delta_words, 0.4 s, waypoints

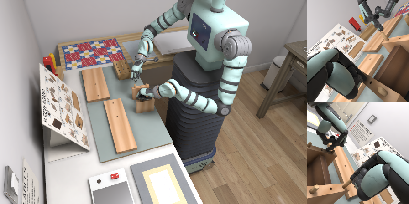R -58 863 1030, -8 94 -33, -48 -33 -81, 0, tips 18 37 68, 15 40 104, 5 36 63. L -22 896 919, -31 94 14, 94 33 -12, 0, tips 17 -37 68, 16 -32 101, 5 -37 63. Base. Camera 1867, 3 70 71, 100 -5 0

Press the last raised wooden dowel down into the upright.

R left 3 down 5 near 3t500500500i500499501m500500501 L down 6 near 2 tipaway 0t500500500i498498501m500500500 B500500500
